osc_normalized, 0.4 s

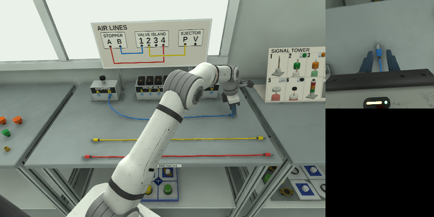R 759 -165 45, 15 -26 -96, -88 -48 -1, 30. Base. Camera -14 -224 648, 65 41 -64, 51 -86 -4

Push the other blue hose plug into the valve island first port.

[0.020, -0.004, -0.153, 0.001, 0.001, 0.040, 0.45, 0.000, 0.000, 0.000]
